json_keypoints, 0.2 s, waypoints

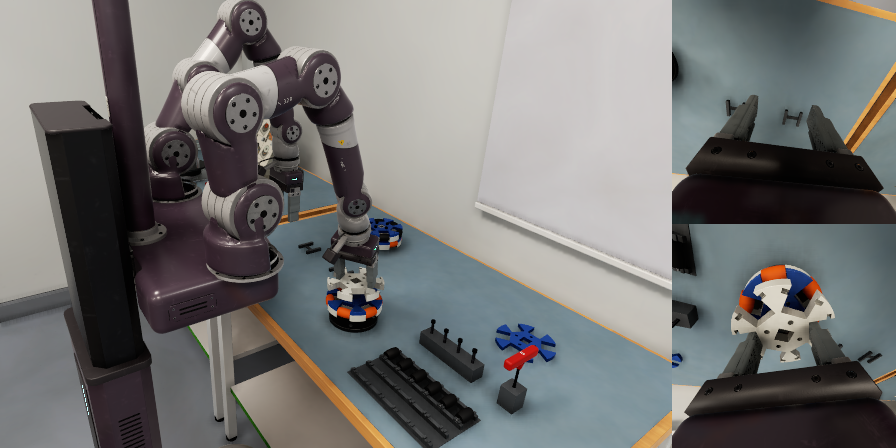R 362 -122 107, 20 13 -97, -50 86 1, 66. L 356 187 162, -1 0 -100, 1 100 0, 70. Base. Camera -246 -859 669, 54 73 -41, 81 -58 4
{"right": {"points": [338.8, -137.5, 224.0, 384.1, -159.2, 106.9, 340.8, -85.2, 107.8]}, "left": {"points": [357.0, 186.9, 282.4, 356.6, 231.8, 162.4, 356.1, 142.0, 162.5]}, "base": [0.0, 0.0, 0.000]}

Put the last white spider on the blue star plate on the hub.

{"right": {"points": [337.3, -137.5, 219.1, 380.2, -154.9, 102.1, 342.1, -89.6, 102.9]}, "left": {"points": [356.5, 186.8, 283.0, 356.2, 231.7, 163.0, 355.7, 141.9, 163.0]}, "base": [0.6, 0.4, 0.001]}
